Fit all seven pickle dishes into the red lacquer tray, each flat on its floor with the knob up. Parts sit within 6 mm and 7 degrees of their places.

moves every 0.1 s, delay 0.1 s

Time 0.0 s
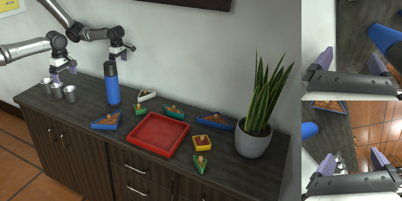C535 R396654512495600499450497413094e331601465 L446673590504600504450506414094e383639636

hold
R494502503500498500500 L493501501499500499500
R484504507500496500500 L482503503499500498500
R473508513500494500500 L469506504498500496500
R465511516500492500500 L460508505497500495500
R459512519500490500500 L453509506496500494500
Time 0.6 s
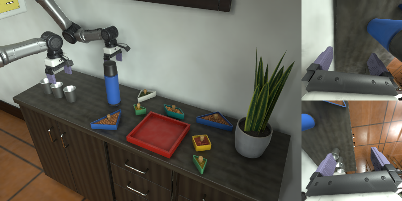C535 R388656516495600499457497410094e328603463 L437675591508600502450506414094e376642640

R455513521500490501500 L450509507496500493500
R455513522500489501500 L450510508496500493500
R456513522500489500500 L451509508496500494500
R456512522500489500500e485515501 L450509507496500494500
R456513522500489501500 L449510507496500493500
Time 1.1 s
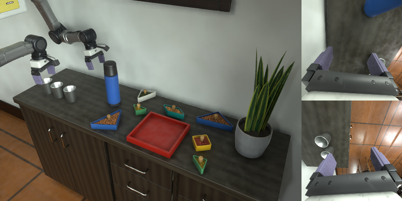C535 R364663528496600498476497403094e320609461 L410680595521598494451506413094e349648654

R456513522500489500500 L448510507496500493500
R456512521500490500500 L449509507496500493500
R456512521500490501500 L450508506496500494500
R456512522500489501500 L449508507496500494500
R457512522500489500500 L449509507496500493500
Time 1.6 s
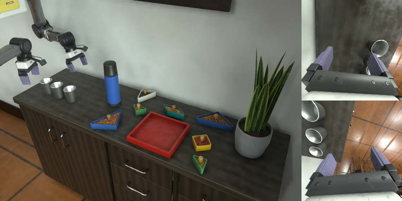C535 R340670540496600497496497400094e313617464 L382685599533593487452505413094e318643667

R457512521500490500500e488519512 L449509507496500493500
R460510519501491500500 L450508507496500493500
R466509517501491500500 L450508508496500493500
R473508513500493500500 L449508507495500493500
R479506511500495501500 L449507507495501493500
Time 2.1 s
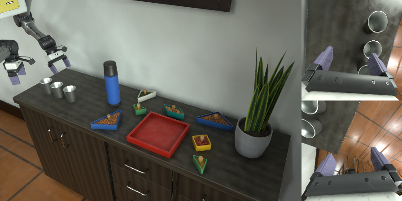C535 R319676550497600497514497401094e308626470 L354690603545587480452505412094e288627674

R487504507500497501500 L450507508496501493500
L452507507496500493500
R499500500 L458507505497500495500
L468505504498500496500e481478493
L476504504498500497500e503490516
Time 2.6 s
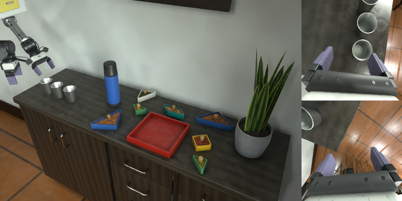C535 R314677553496600496518497402094e307628473 L329694606555580474452504412094e264606669

L478504504498500497500e516497528
L479504503498500497500e518500526
L486502501498500498500e512500517
L495501501e506501507
Le502501502
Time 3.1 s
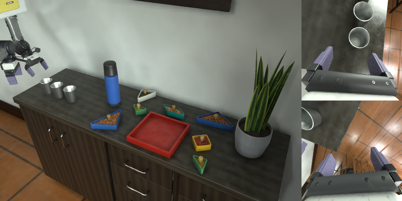C535 R314677553496600497518497402094e307628472 L319696608559576471452504412094e268603679

hold
hold
B502500502
B506500506
B512500511
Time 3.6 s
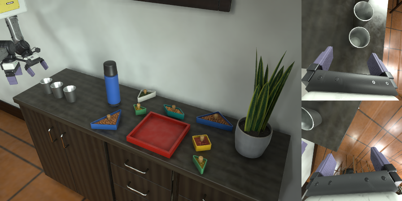C535 R315677553496600497518497402094e307629472 L319696608559576472453504412094e269603679

B519500517
B525500523
B531499529
B537498534
B542497539
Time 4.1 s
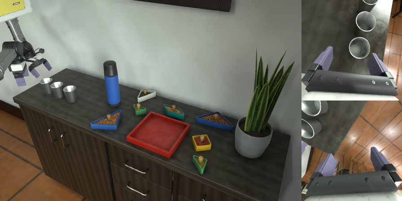C535 R328677548496600496526497404094e325629468 L328696603561576477460504408094e271603671

B547495543
B552493547
B557490550
B560487553
L500500499 B563485556
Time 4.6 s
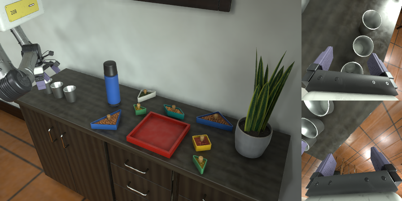C535 R358677538497600496543497410094e366629459 L348696592564576488477504403094e279603650

B565481559
B566477560
B566474560
B566471561
B564468561
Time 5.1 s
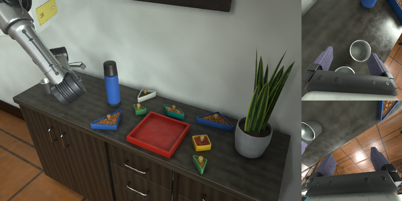C535 R395677525498600495562497422094e421629451 L373696575565576502499504400094e293603618

B561465560
B558464559
B554463556
B549462554
B544463551
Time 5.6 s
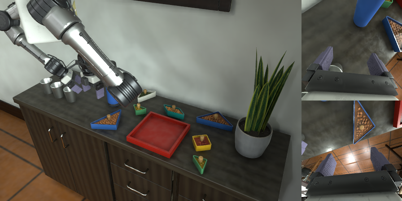C535 R431677513499600495578497438094e473629447 L398696557563576517522504402094e311603581

B539464547
B534466543
B530469540
B526472535
B521475529
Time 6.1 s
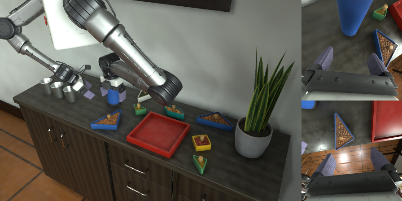C535 R455677505500600495588497452094e510629448 L416696543559576527538504408094e327603551

B516480524
R499500500 B511485519
B507489513
B505494507
hold
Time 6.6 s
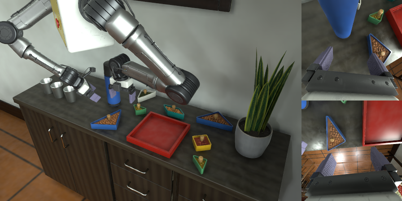C535 R465677501501600495591497458094e526628449 L423696536557576532545504411094e335603537

hold
hold
hold
hold
R491495504500493500460 L496500508
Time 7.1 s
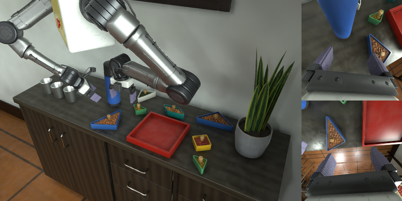C535 R465677502501600495591497458094e527629450 L423696537557576532545504411094e336603536

R482491508500485500460 L492500518e493499522
R473491514500478500460 L487500529e490498537
R467495516500473500460 L485500533e490496543
R466508517500472500460 L484500535e491494548
R469524516500474500467 L484500535e494494552
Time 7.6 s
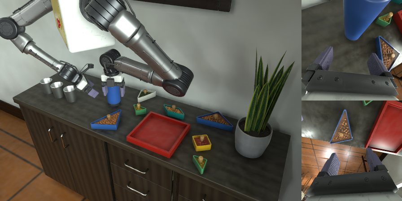C535 R452674508502600496600497494068e524631466 L417696549557576532545504411094e332602550

R476536512500480501500 L485500532e497493548
R484542507500487501500 L487500527e499492541
R492542502500494500500 L490501521e501494533
R497538501500498500500 L493501516e502496525
R499532500 L496500509
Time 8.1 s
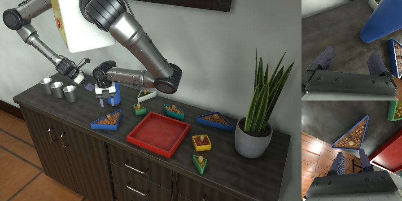C535 R443695513504600496598497521040e515635477 L410696565557576532545504411094e331598574

R500525500
R500517499
R500510500
R500505500
hold
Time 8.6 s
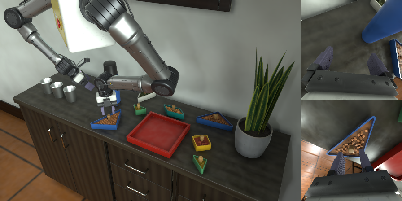C535 R443705513503600496598497521040e512637476 L409696566557576532545504411094e331598577

hold
hold
R500507501
R500515501
R499517500
R500515500
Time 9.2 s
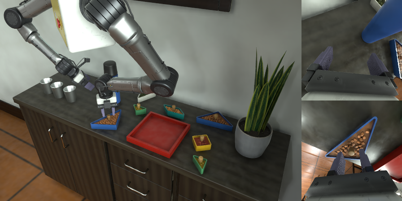C535 R443709513503600496598498521040e511637476 L409696566557576532545504411094e331598577

R500512500
R500508500
R500504500
hold
R500500500
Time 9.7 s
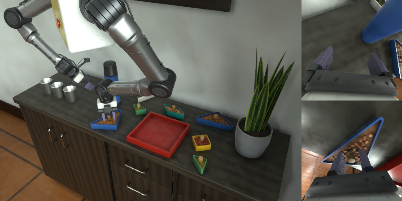C535 R442714513503600496598498521040e509639476 L409696566557576532545504411094e331598577

hold
R500500500500499500460
hold
hold
hold
hold
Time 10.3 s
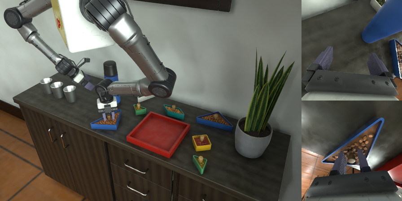C535 R442715513503600496597498522028e509639476 L409696566557576532545504411094e331598577

hold
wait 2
R500498500
R500488500e503499497
R500475500
R500464501
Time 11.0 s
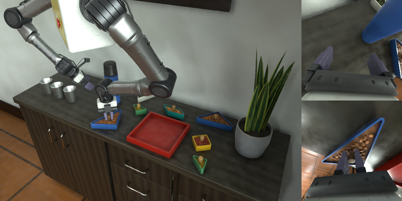C535 R443713513503600496597497522018e510638475 L409696566557576532545504411094e331598577

R500458502
R500471501
R499490500
hold
hold
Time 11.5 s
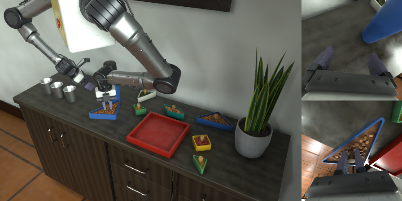C535 R443698514503600496597497522018e514635477 L409696566557576532545504411094e331598577

hold
hold
R510491497500498500500
R522484494500496500500e522487492
R537486489500493500500e532480485
R546493485500491500500
